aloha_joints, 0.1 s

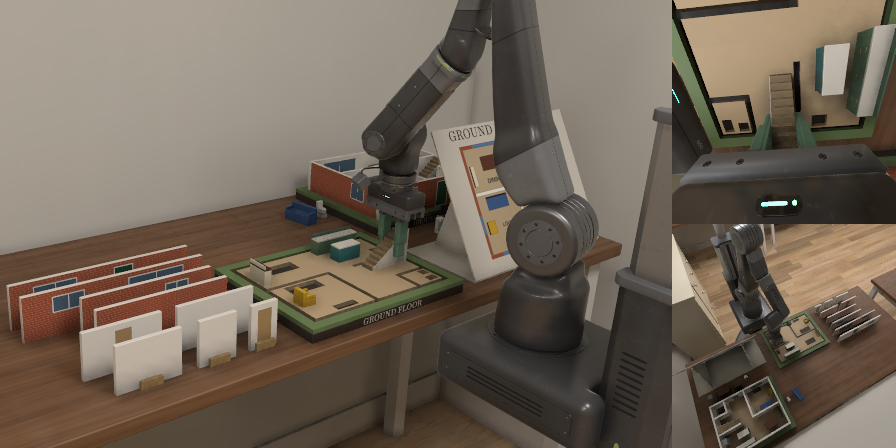R joints -15 27 116 0 37 -74, 394 24 857, 0 0 -100, 100 -1 0, 29. Torso joints 410. Base. Camera -667 1121 1460, 70 -63 -35, -65 -76 6
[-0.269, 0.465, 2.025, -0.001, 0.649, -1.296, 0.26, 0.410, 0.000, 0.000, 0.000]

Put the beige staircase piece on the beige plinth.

[-0.269, 0.463, 2.025, -0.001, 0.651, -1.296, 0.40, 0.410, 0.000, 0.000, 0.000]
